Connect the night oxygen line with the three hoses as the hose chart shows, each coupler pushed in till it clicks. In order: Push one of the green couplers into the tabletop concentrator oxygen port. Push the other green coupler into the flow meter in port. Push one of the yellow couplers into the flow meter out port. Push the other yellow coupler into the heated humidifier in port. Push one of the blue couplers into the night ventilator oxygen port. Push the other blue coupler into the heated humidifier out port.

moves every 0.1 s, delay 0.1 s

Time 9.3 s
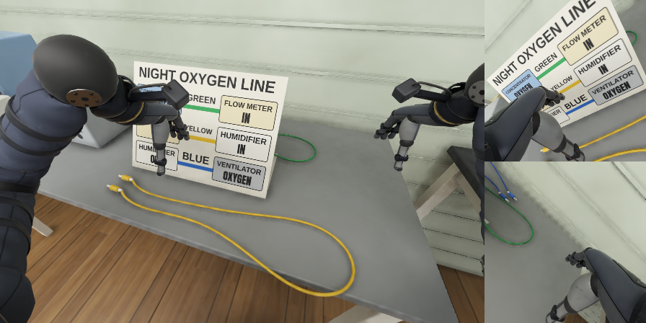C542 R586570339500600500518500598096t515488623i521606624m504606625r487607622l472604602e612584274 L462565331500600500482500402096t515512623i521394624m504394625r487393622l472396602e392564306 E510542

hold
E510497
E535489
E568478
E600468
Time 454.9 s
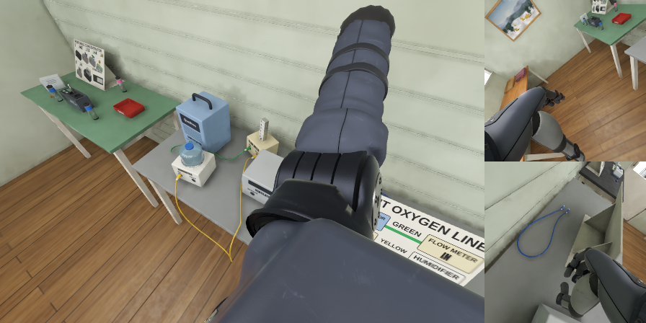C550 R589656380490596525580523445002t518534606i519559608m506543574r491540566l479539559e557530354 L389566235500600500584500446096t515512623i521394624m504394625r487393622l472396602e387563159 E442550

R538515522503499494500t500502500i500497500m500501500r499500500l499500500
R538515519503500495500t500503501m500500501
R538514514504500495500t500499500i500500501m500500501r500500501l500500501
R534511508504500496500t500502499i500497499m500500499r500500499l501500499
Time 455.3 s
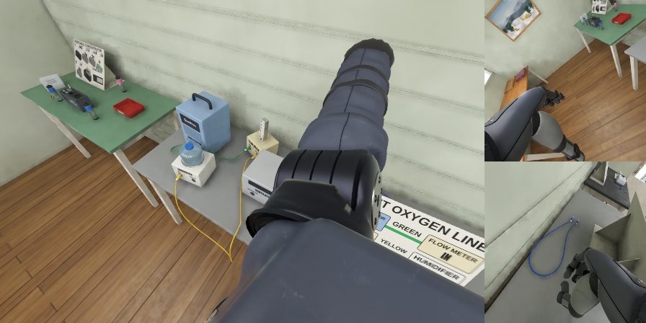C550 R604662388497596528582518447000t518536606i519557608m506543574r490540566l478539559e564543352 L389566235500600500584500446096t515512623i521394624m504394625r487393622l472396602e387563159 E442550

R526509504t500503500i501495500m500501500r501500500l501500500
R514505502m500500501
Rt500503500i500496500m500500501r500500501
Rt500503500i500498500
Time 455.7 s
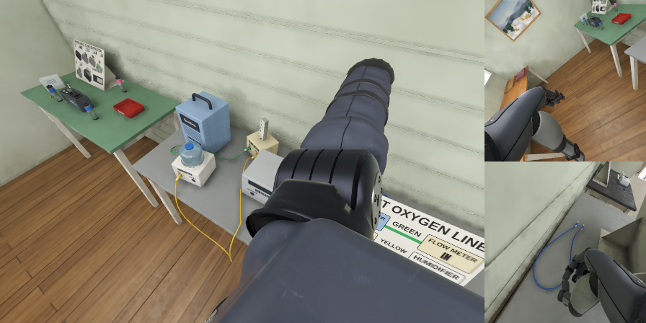C550 R616666391500595531583518447000t518539606i519553608m506543574r491540566l479539559e568552350 L389566235500600500584500446096t515512623i521394624m504394625r487393622l472396602e387563159 E442550

Rt500504500
Rt500501499i500498499
R500503500t501504497i501495497m500500498r500500498l500500499e500503500 L500503500e500504500
R500510500t501507495i502492495m500500497r500500497l500500497e500510500 L500510500e500510500
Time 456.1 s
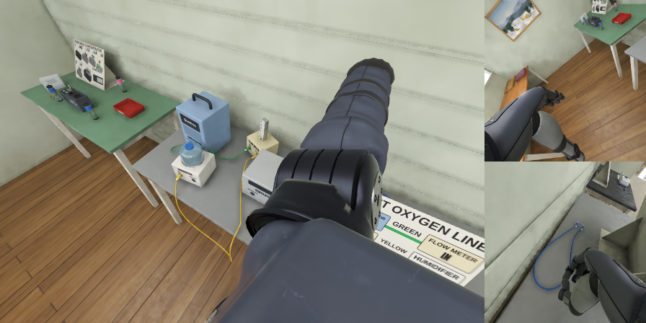C550 R616666391500595532583517447000t517540607i519552608m506543574r490540566l479539559e568551350 L389566235500600500584500446096t515512623i521394624m504394625r487393622l472396602e387563159 E442550

R500518499i502492495m500500497r500500497e500517500 L500518500e500517499
R500523500m500500497r500500497l501500497e500523500 L500523500e500522499
R500527500m500500497r500500497l501501498e502527499 L500527500e501525498
R500524500m500500497r500500497l501501498e501524499 L500524500e501524499
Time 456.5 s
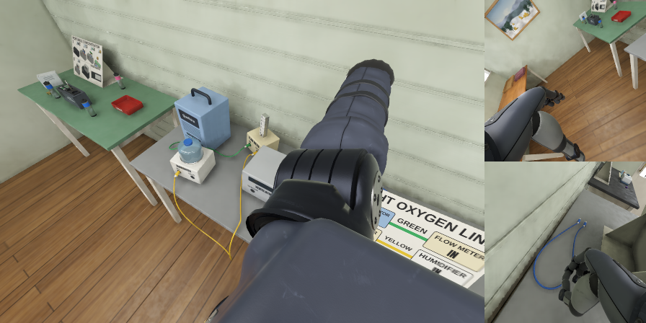C550 R616667391500595532583517447000t517540606i519551608m507543570r490540562l479539556e568551350 L389567235500600500584500446096t515512623i521394624m504394625r487393622l472396602e387562159 E442550

R500521500m500500497r500500497l500500498e500520500 L500520499e500521500
R500520500501500500500m500500497l500500498e500520500 L500520499e500520500
R499520500m500500497r500501497l500500498e500520500 L500521500e500520499
R500519500m500500497l500501498e500519500 L500520500e500519500
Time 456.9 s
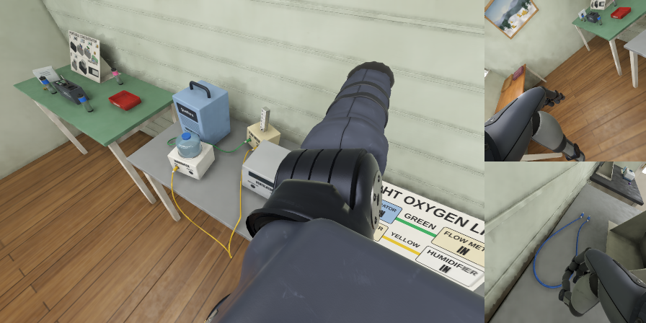C550 R616668391500595532583518447000t517540606i519551608m507544566r490540559l479540553e568552350 L389567235500600500584500446096t515512623i521394624m504394625r487393622l472396602e387563159 E442550

R500519500e500520500 L500519500e500520500
R500519500m500501498r500501499l500501499e500519500 L500518500e500519500
R501518499e500519500 L500518500e500518500
R500516500m500501499r500501499l500501499e499517501 L500517499e500517500
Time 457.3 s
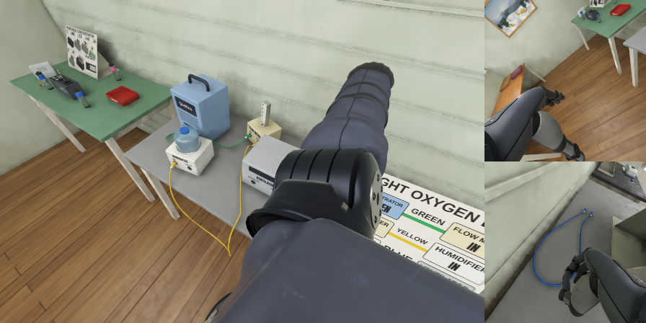C550 R616668391500595532583518447000t517540606i519551608m507544563r490541557l479541551e568552350 L389568235500600500584500446096t515512623i521394624m504394625r487393622l472396602e387563158 E442550

R500512500r499501499e497512502 L500512499e498516503
Rr499501499 L500505500
hold
Rr500501500 L500500500
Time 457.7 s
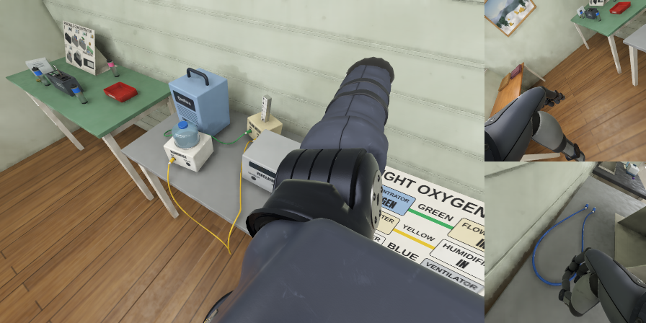C550 R616666391500595532583518447000t517540606i519551608m507545563r490542556l478542551e568551350 L389565235500600500584500446096t515512623i521394624m504394625r487393622l472396602e387563159 E442550

R500501499
hold
hold
R501502500
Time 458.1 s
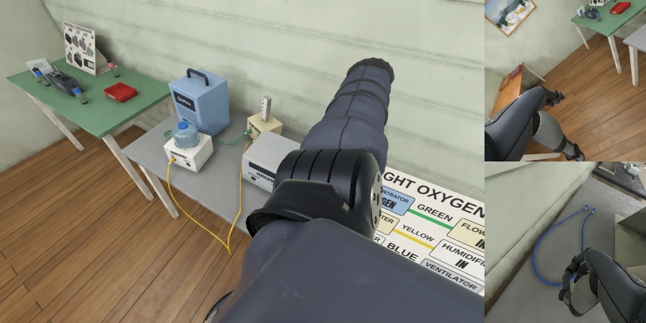C550 R616666390500595532583518447000t517540606i519551608m507545563r490543556l478542551e567551351 L389566235500600500584500446096t515512623i521394624m504394625r487393622l472396602e387563159 E442550

R503504500499500500500
R503505499
R503505498499500500500
R503505499499500500500
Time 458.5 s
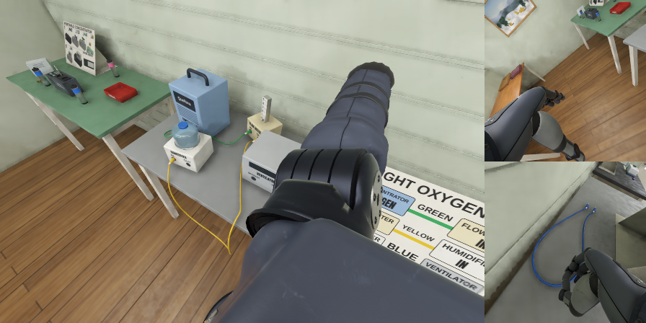C550 R617668390500595531583517447000t517540606i519551608m507545563r490543556l478542551e568553350 L389566235500600500584500446096t515512623i521394624m504394625r487393622l472396602e387563159 E442550

R503505500
R503505500499500500500
R503504500
R503504499
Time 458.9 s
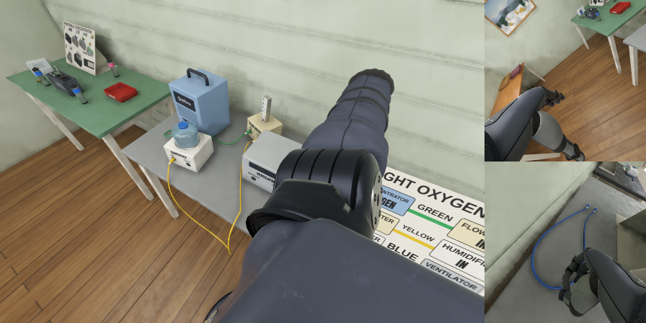C550 R618670390500595530583517447000t517540606i519551608m507545563r490543556l478542551e570556349 L389566235500600500584500446096t515512623i521394624m504394625r487393622l472396602e387563159 E442550

R503505499499499501500
R503505500
R503505500499500500500
R503505499
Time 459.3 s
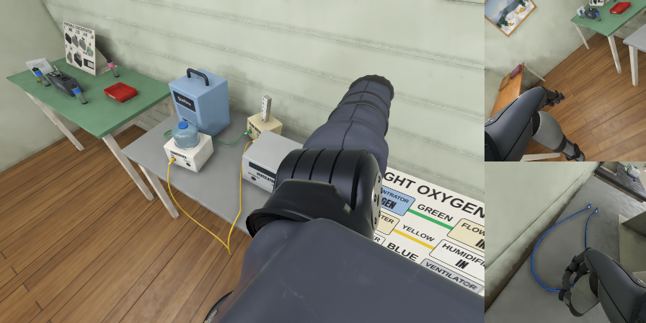C550 R620672390499596529583517447000t517540606i519551608m507545563r490543556l478542551e571559348 L389566235500600500584500446096t515512623i521394624m504394625r487393622l472396602e387563159 E442550

R503505499499500500500
R503504499
R503505499
R503505499499500500500
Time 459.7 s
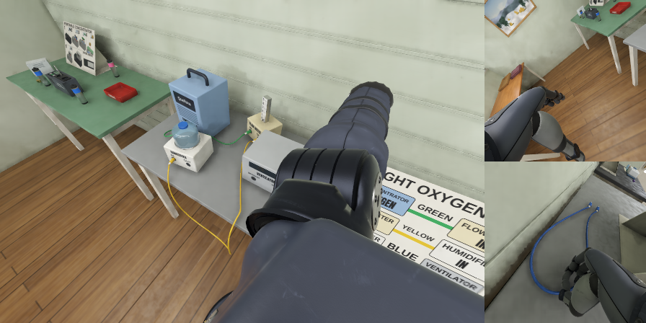C550 R621674389499596527583516447000t517540606i519551608m507545563r490543556l478542551e572562347 L389566235500600500584500446096t515512623i521394624m504394625r487393622l472396602e387563159 E442550

R503505500
R502505500
R503504500499499500500
R503504499
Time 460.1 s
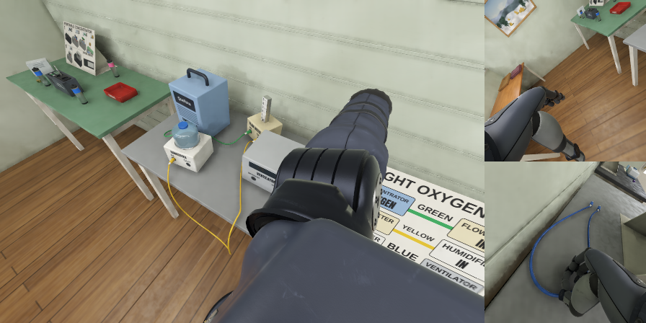C550 R622676389499596526583515447000t517540606i519551608m507545563r490543556l478542551e572566345 L389566235500600500584500446096t515512623i521394624m504394625r487393622l472396602e387563159 E442550

R501504499
hold
R499502500
R500502500
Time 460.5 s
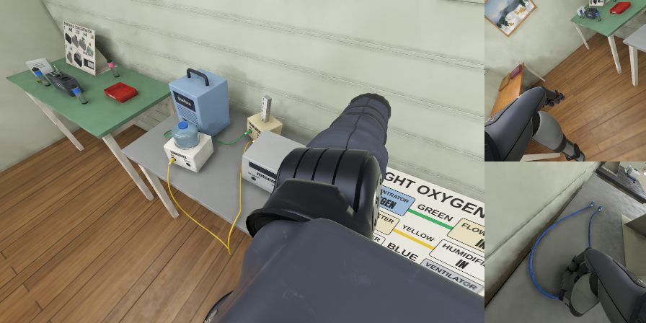C550 R623677389499597526584515447000t517540606i519551608m507545563r490543556l478542551e573568344 L389566235500600500584500446096t515512623i521394624m504394625r487393622l472396602e387563159 E442550

R500502500
R500502500
R500502500
R500502500
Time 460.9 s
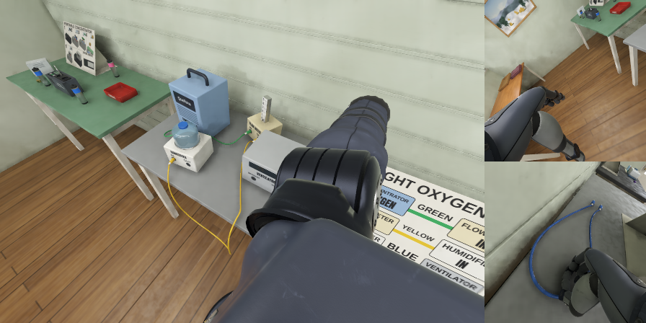C550 R622678389499597526584515447000t517540606i519551608m507545563r490543556l478542551e573569344 L389566235500600500584500446096t515512623i521394624m504394625r487393622l472396602e387563159 E442550

R500502500
R500503500
R500504500
R500500500
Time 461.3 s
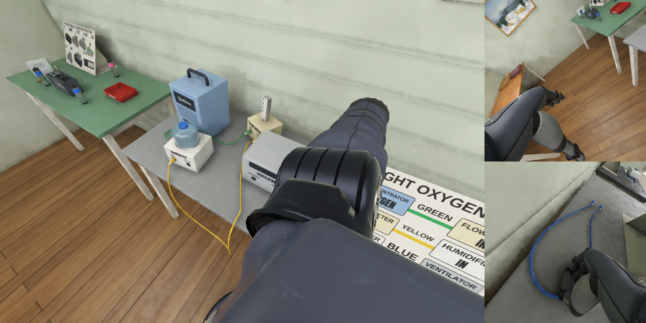C550 R623679390499597526584515447000t517540606i519551608m507545563r490543556l478542551e573570344 L389566235500600500584500446096t515512623i521394624m504394625r487393622l472396602e387563160 E442550

hold
hold
hold
hold
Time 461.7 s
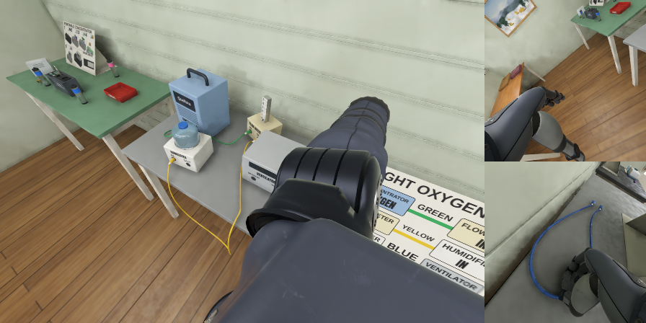C550 R623679389499597525584515447000t517540606i519551608m507545563r490543556l478542551e573570344 L389566235500600500584500446096t515512623i521394624m504394625r487393622l472396602e387563159 E442550

hold
R498501500
R494501500
R488501500
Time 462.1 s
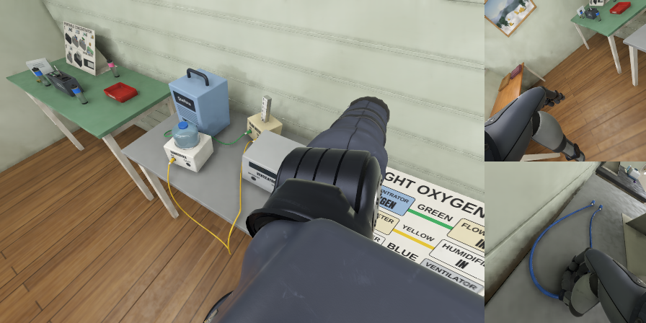C550 R622679389499597525584515447000t517540606i519551608m507545563r490543556l478542551e573570344 L389566235500600500584500446096t515512623i521394624m504394625r487393622l472396602e387563159 E442550

R482501499
R479501498499501500500
R478501497499501501500
R479501496500500502500
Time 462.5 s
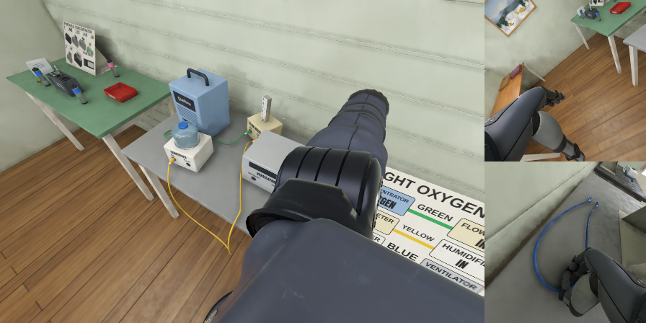C550 R616679389499597525583514447000t517540606i519551608m507545563r490543556l478542551e572566346 L389566235500600500584500446096t515512623i521394624m504394625r487393622l472396602e387563159 E442550

R479500494
R480500492500500502500
R481501491500500503500
R483501489500500503500
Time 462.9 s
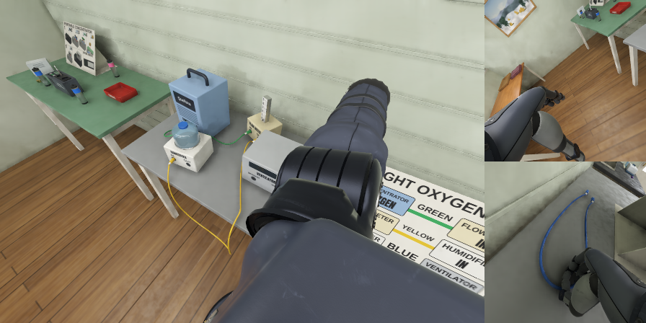C550 R606679386496597525583517447000t517540606i519551608m507545563r490543556l478542551e570561348 L389566235500600500584500446096t515512623i521394624m504394625r487393622l472396602e387563159 E442550

R484500487500500503500
R485501484499499503500
R486501483499499503500
R487501482499500503500
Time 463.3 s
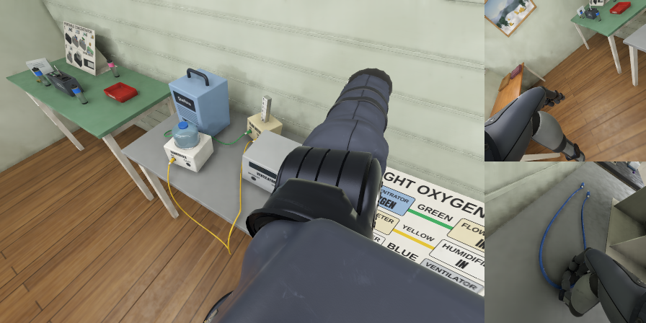C550 R598679380492597525583520448000t517540606i519551608m507545563r490543556l478542551e569556349 L389566235500600500584500446096t515512623i521394624m504394625r487393622l472396602e387563159 E442550

R488501482
R489501482499500502500
R490501482
R491501481499500502500
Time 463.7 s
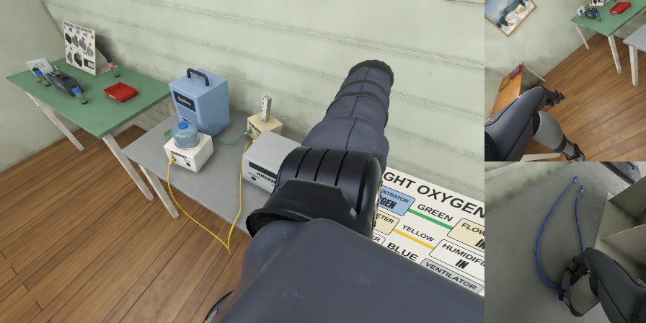C550 R594678373490597524582522448000t517540606i519551608m507545563r490543556l478542551e568552350 L389566235500600500584500446096t515512623i521394624m504394625r487393622l472396602e387563159 E442550

R491501480
R491501482499500501500
R493501485499500501500
R496501489
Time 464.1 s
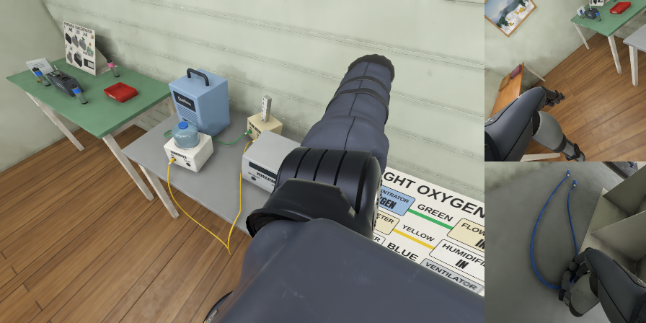C550 R589678365488597522582522447000t517540606i519551608m507545563r490543556l478542551e567550351 L389566235500600500584500446096t515512623i521394624m504394625r487393622l472396602e387563159 E442550

R498501495500500501500
R500501499
hold
R500501500
